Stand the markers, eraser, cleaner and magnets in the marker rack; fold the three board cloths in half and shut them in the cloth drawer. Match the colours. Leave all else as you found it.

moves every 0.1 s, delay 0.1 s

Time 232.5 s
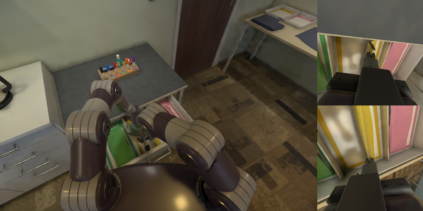C554 R488714340532593518580463548003e495599307 L467715378529593523580463547003e451598335 E500554

R490510493502500499500 L490510493501500498500
R491511494502500499500 L491511494
R493512494501500499500 L491511494502499499500e491511501
R493512494501500498500 L493511494502499498500
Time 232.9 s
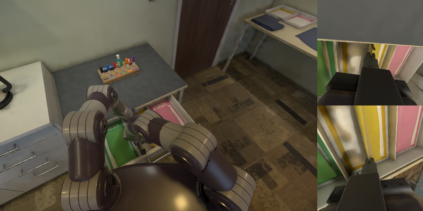C554 R484719337534592520579461547003e492605305 L462720376531592524579461547003e447603333 E500554

R494512495 L493512494
R494511495501500499500 L494511495501500499500
R495510495501500499500 L494511495501500499500
R496509496501500499500 L495510496502500499500
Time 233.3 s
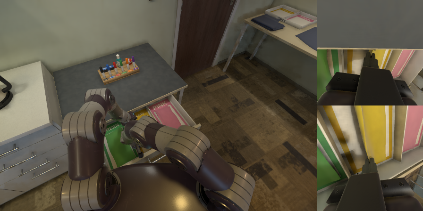C554 R481724335536591521578458546003e489611303 L459725374533591526578458546003e444607333 E500554

R497509497 L496509496
R497508498501500500500 L497508497501500499500
R498506498 L498505497
R499504498 L499502498
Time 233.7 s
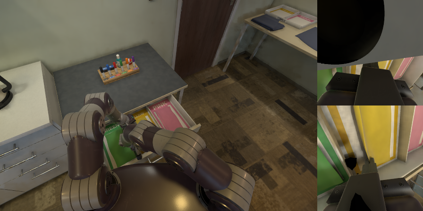C554 R479728335537590522578457545003e488616302 L457729372534590528578456546003e442612332 E500554

R500501499500500500500 L500500499
hold
hold
L501500499
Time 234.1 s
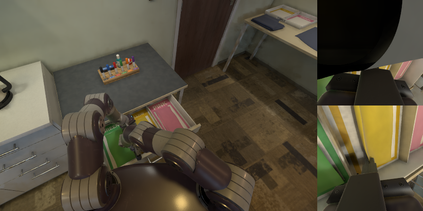C554 R479729334537590522578457545003e487618302 L457730372534590528577456546003e441613332 E500554

hold
hold
R501499499500500500514 L501499499500500500514
R501499499500500500504 L501499499500500500504
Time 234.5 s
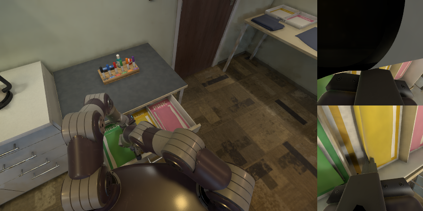C554 R479729334537590522578457545003e487618302 L457730372534590528577456546005e441613332 E500554

R500499499500499500496 L500499500500500500495
L500498499
R500499499501500500509 L500497499500500500509
R500498499
